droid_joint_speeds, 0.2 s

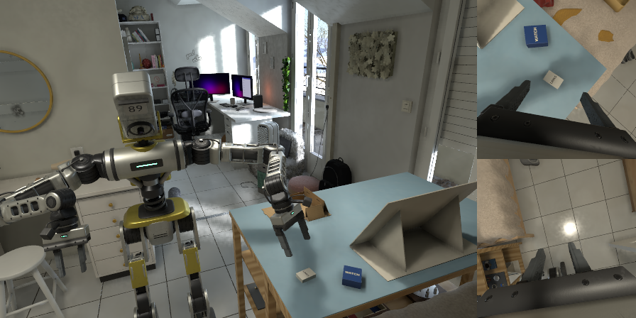R joints 62 64 -56 131 -110 96 60, 397 -243 149, 32 0 -95, 0 -100 0, 45. L joints 73 72 -73 99 -115 79 58, 496 432 123, 34 21 -92, 51 -86 -1, 98. Torso joints 420. Base. Camera 1209 48 724, -90 26 -35, 29 95 -6

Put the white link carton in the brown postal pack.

[0.00, 0.00, 0.00, 0.00, -0.01, -0.01, 0.00, 0.59, 0.16, -0.20, -0.25, -0.84, -0.10, -0.22, 0.00, 0.11, 0.002, 0.000, 0.000, 0.00]
